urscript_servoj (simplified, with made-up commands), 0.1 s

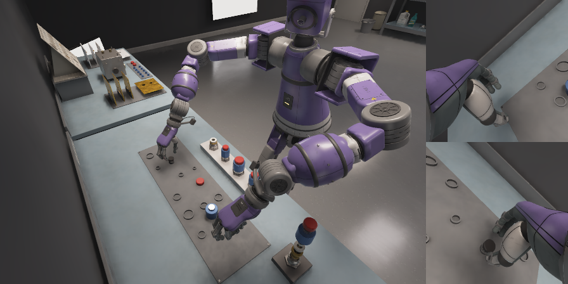R joints 98 42 -118 85 54 -30 55, 561 -192 54, -1 0 -100, 97 26 -1, 41, tips 15 19 124, 23 75 125, 6 75 125, -10 40 66. L joints 113 53 -120 81 84 -34 24, 591 310 162, 0 1 -100, -98 17 0, 50, tips 15 -14 125, 24 -79 125, 6 -79 125, -10 -40 66. Torso joints 517. Base. Camera 814 573 789, -41 -64 -65, -83 55 -2
right: servoj([1.7139, 0.7371, -2.0672, 1.4888, 0.9432, -0.5261, 0.9647])
right: rq_move(146)
right: set_thumb([0.015, 0.019, 0.124])
right: set_index([0.023, 0.075, 0.125])
right: set_middle([0.006, 0.075, 0.125])
right: set_ring([-0.010, 0.040, 0.066])
left: servoj([1.9635, 0.9237, -2.1004, 1.4060, 1.4708, -0.5907, 0.4262])
left: rq_move(122)
left: set_thumb([0.015, -0.014, 0.125])
left: set_index([0.024, -0.079, 0.125])
left: set_middle([0.006, -0.079, 0.125])
left: set_ring([-0.010, -0.040, 0.066])
set_torso([0.517])
set_base([0.000, 0.000, 0.0000])

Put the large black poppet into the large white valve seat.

right: servoj([1.7019, 0.7337, -2.0644, 1.4808, 0.9328, -0.5214, 0.9708])
right: rq_move(148)
right: set_thumb([0.015, 0.020, 0.124])
right: set_index([0.023, 0.074, 0.125])
right: set_middle([0.006, 0.074, 0.125])
left: servoj([1.9643, 0.9236, -2.1019, 1.4082, 1.4650, -0.5902, 0.4322])
left: set_thumb([0.015, -0.013, 0.125])
left: set_index([0.024, -0.080, 0.125])
